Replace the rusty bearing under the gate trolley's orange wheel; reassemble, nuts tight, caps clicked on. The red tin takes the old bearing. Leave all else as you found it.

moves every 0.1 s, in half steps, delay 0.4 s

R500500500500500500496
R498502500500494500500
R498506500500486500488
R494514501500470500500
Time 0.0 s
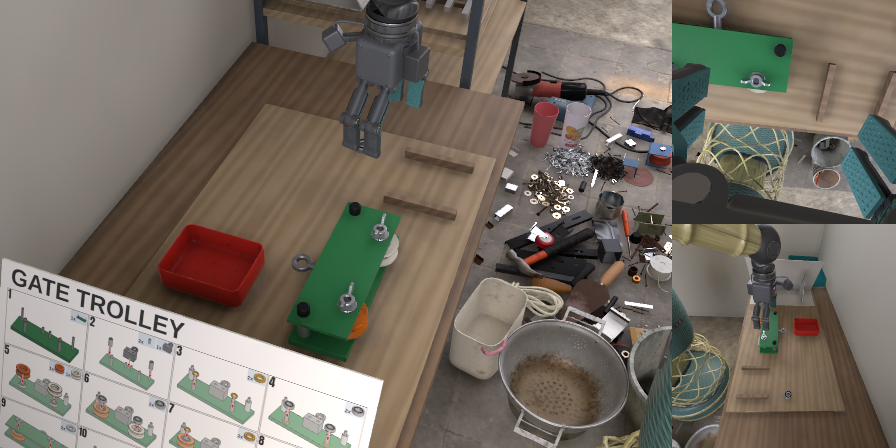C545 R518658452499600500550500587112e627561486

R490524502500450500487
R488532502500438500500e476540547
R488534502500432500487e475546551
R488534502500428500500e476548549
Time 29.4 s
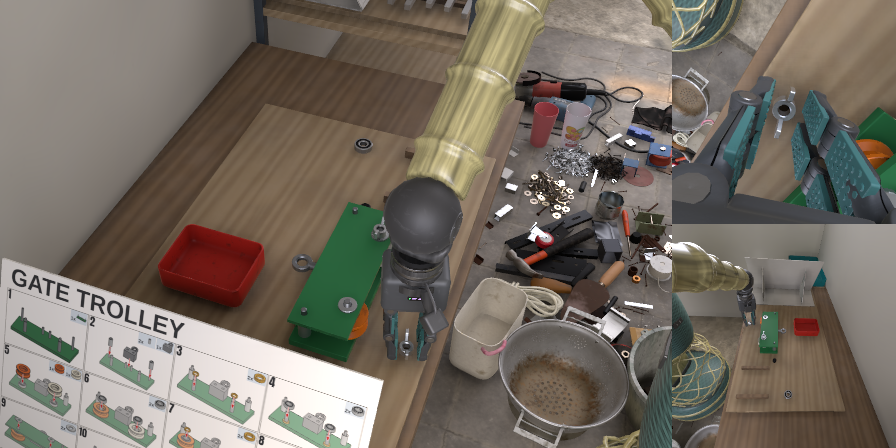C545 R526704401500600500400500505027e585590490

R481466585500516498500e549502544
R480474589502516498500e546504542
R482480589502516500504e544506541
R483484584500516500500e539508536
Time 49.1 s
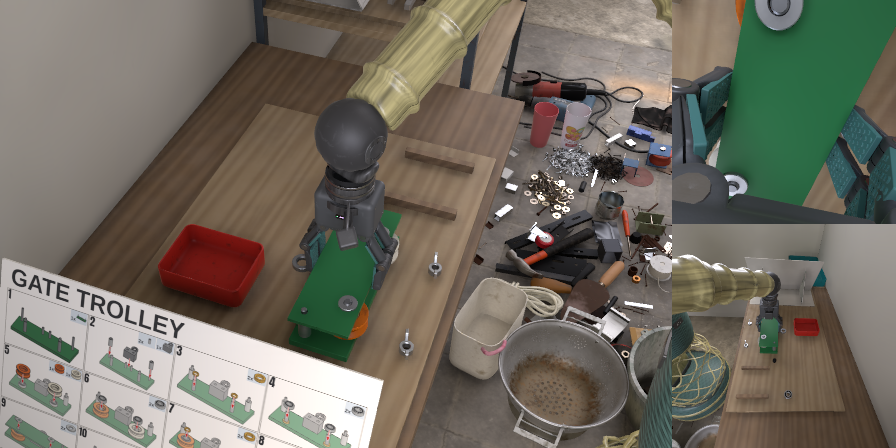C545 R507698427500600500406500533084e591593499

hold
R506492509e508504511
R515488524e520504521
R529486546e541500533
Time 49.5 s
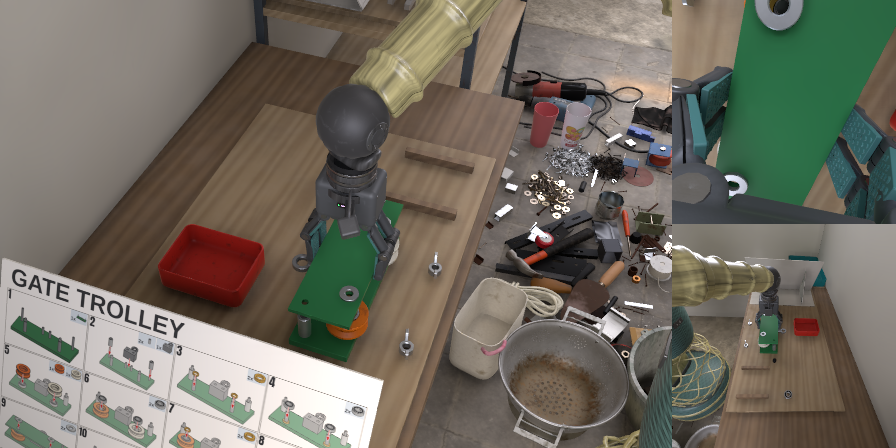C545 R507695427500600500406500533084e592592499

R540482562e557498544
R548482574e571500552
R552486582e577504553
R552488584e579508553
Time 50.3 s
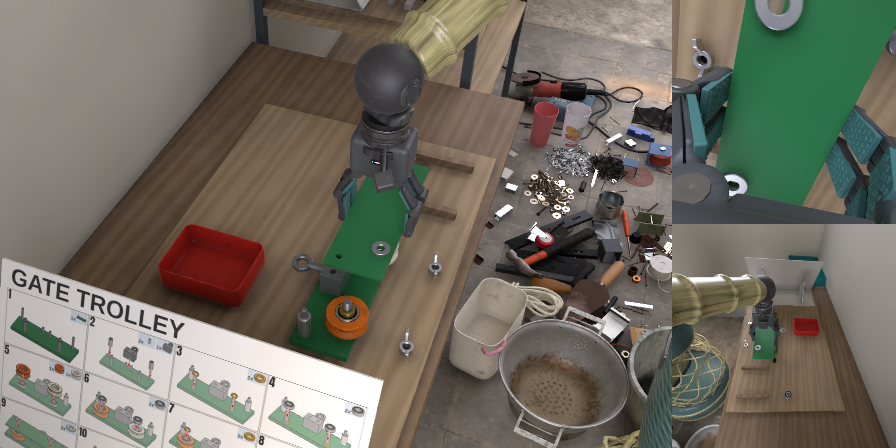C545 R519692447500600499406500533084e609593513

R551514580e575528541
R546530575e564534539
R541544568
R529552548
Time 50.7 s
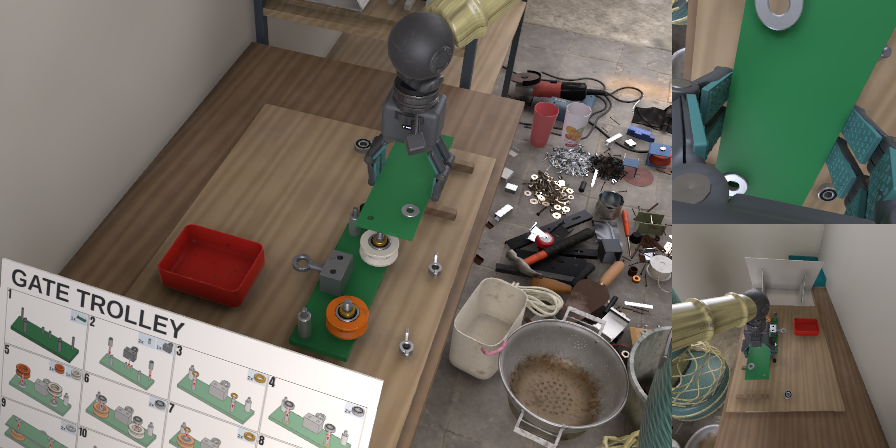C545 R531693466500600499406500533084e626597524

R517552525
R505538507
R502522500e493514505
R502506498e496508503
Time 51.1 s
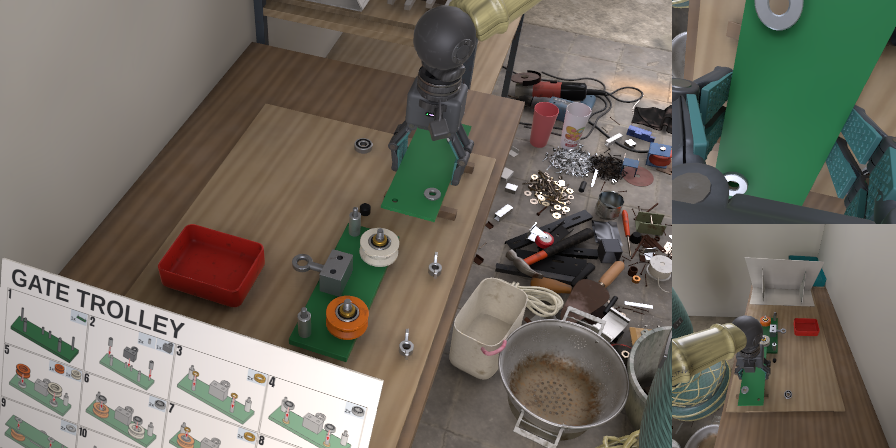C545 R541703483500600499406500533084e642606534

hold
hold
R500494500500500500500
hold
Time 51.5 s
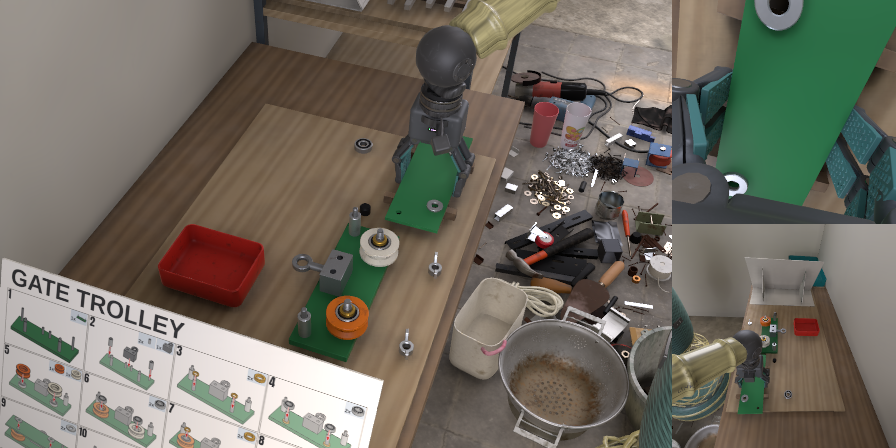C545 R542709484501600500406501533085e641608536

hold
R500494498
R500500498500500500513
hold
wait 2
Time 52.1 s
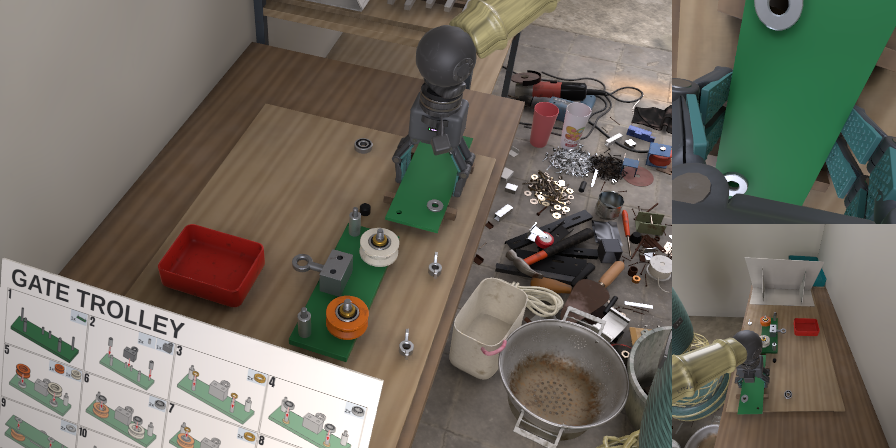C545 R542709484501600500406501533084e641609536

R500496498
R499484496500502502500
R493468485500504502497
R483452461500506500500
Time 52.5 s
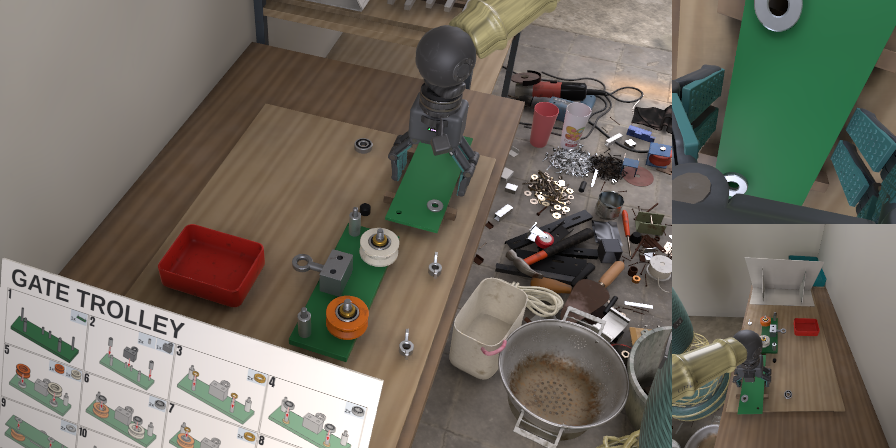C545 R542709484500600500406501533098e641608536

R469446432502508498494e455460468
R460454414502510500500e436460459
R456466406500510500496e428460452
R456474402498510500500e425460447
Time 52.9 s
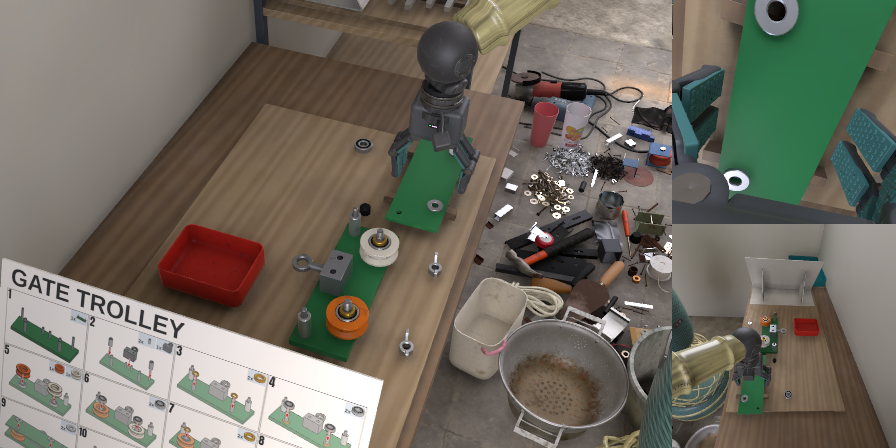C545 R541705482499600500406500535095e640604533

R455478400498510500500e422464443
R453480401500510500497e422468441
R453486401500510500494e421474437
R453490399498512500500e425478434
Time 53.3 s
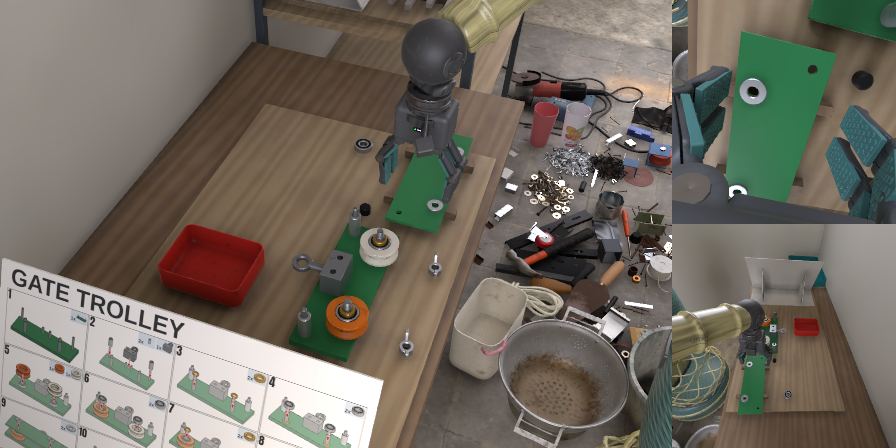C545 R532695463500600500409500542087e624595522

R455490398498512500497e427480432
R455492400500510502500e428484430
R454496403500510502497
R456500404498510500500
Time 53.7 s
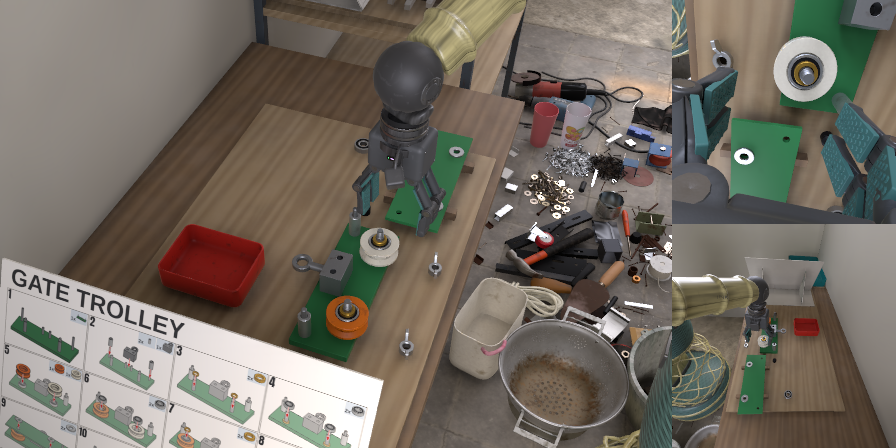C545 R522692441501600501413500549081e607589508

R460502418498508500500e444496439
R473504444498506502500e460502459
R486506470e480502477
R494504489e492502491
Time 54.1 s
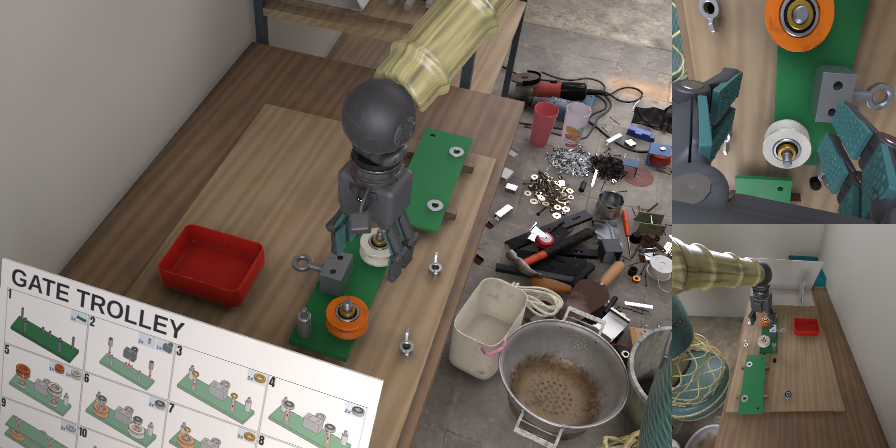C545 R512690419500600501417500556075e591585491

R499502496500500500500e498502498
R500500500
hold
R500504502500500500497
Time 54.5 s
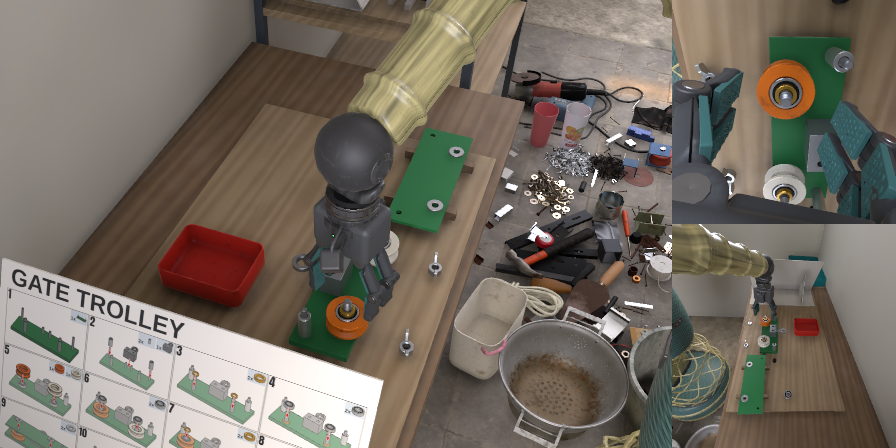C545 R507691408500600500420500559075e586585485

R500514500
R500528500
R500540500
R500544500
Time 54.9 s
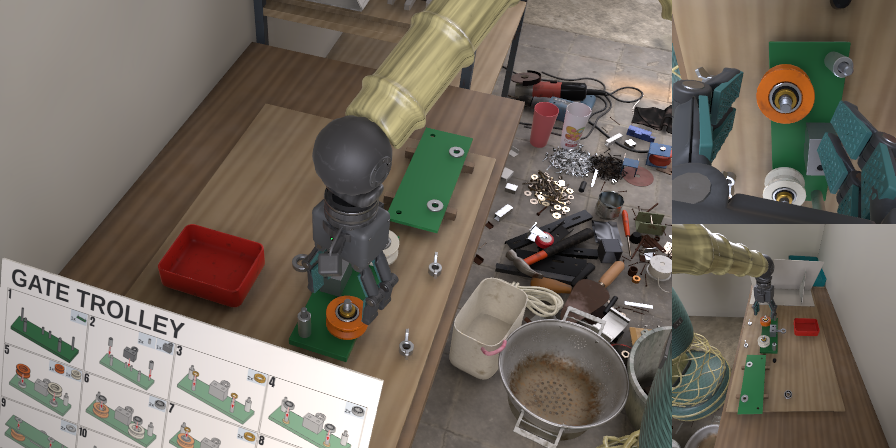C545 R507691408500600500420500559075e585586485

R500536498e486516503
R500524498
hold
R500502500
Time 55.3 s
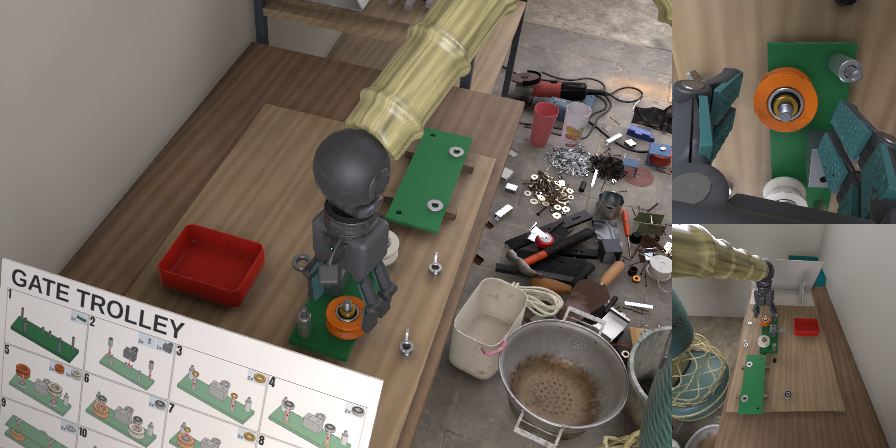C545 R507699408500600500420500559073e582588484

R500500500500500500460
R500500500500500500460
R500500500500500500469
hold
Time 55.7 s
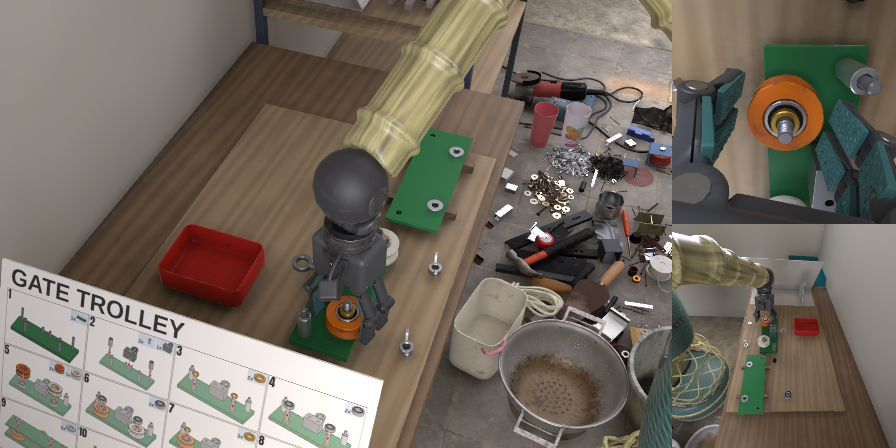C545 R507703408500600500420500559072e581590484

hold
hold
R500498500500454500500
R500496500498408500500e491546542
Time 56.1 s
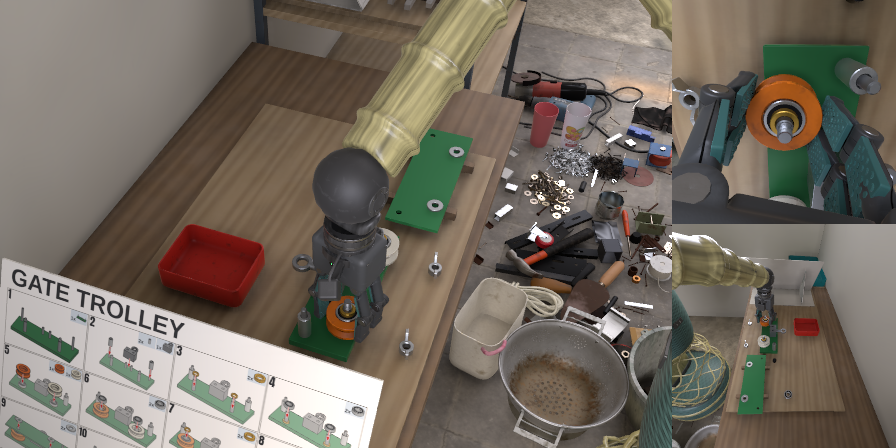C545 R507703408500600500420500560054e581590484

R500494500498390500500e489558551
R502492500498390500500
R502490498500390500500e490550536
R502488498500390500500e492548532
R502490498500392498500e491546530
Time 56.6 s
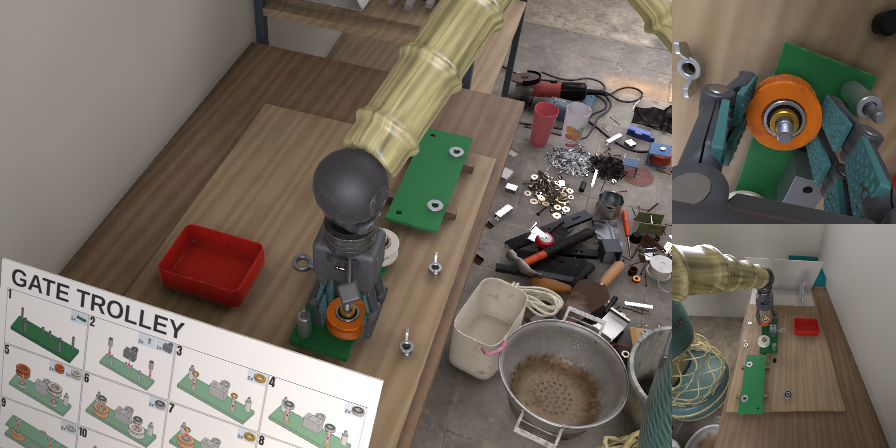C545 R507703408500600500400500509054e579598491

R502490498500404498500e495540525
R502488498500476500500e501508508
R502488500500556500500e508472488
R502488498500598500500e512450475
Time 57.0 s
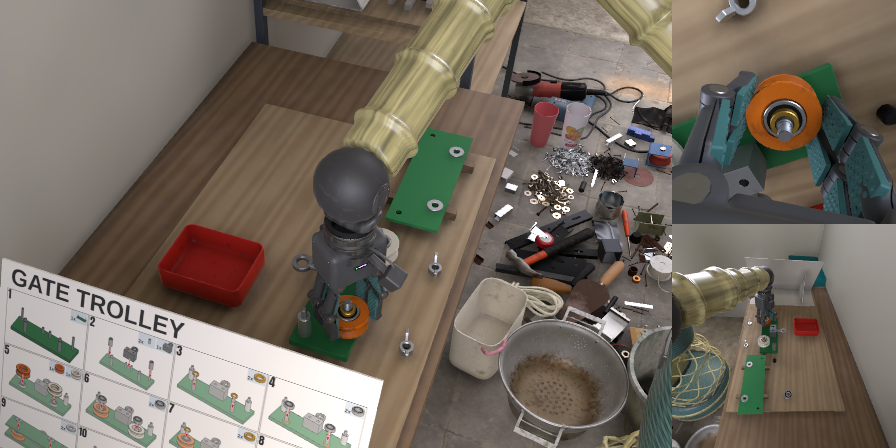C545 R506702408500600500426500433054e577608498

R502488498500610500500e515444469
R502486500500612500500e516444467
R502486500500610500500e515442463
R502486500502610500500e517440458
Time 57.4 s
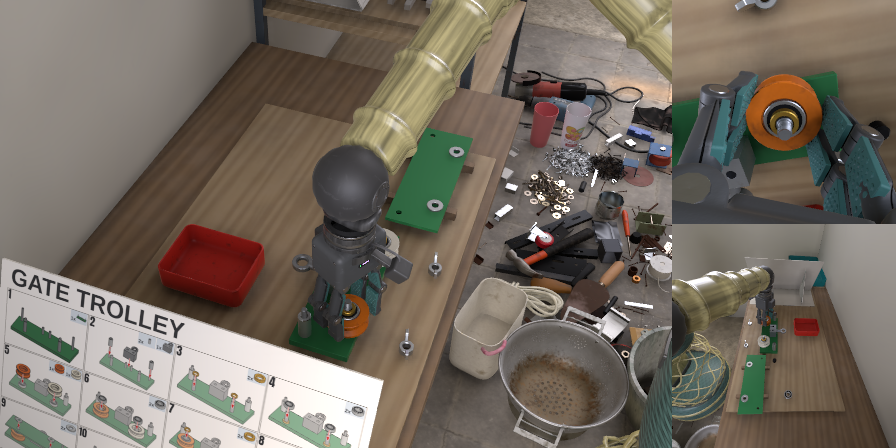C545 R506702408500600500414500450054e578606497

R502486500502610500500e518440454
R500486500502610500500e519440450
R500484500500610500500e520438445
R500486500500610502500e519438439
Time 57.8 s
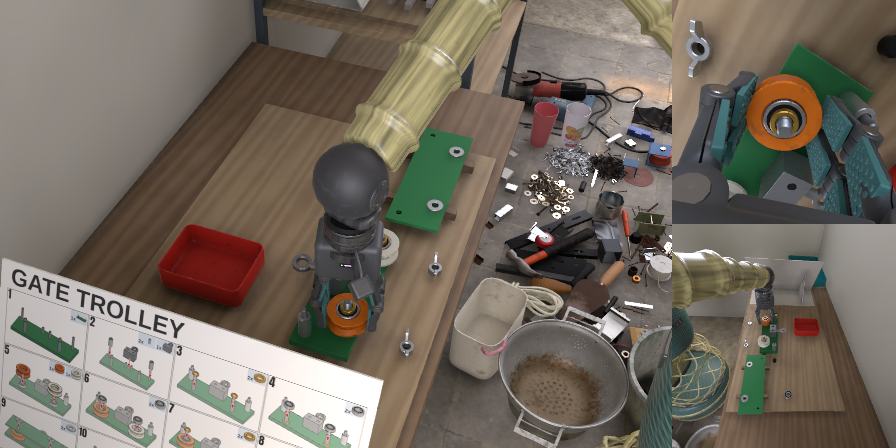C545 R507701408500600500405500530054e581594489

R500486500502610502500e521440435
R502488500502610500500e519444427
R502488500502604500500e519448427
R500488500500536500500
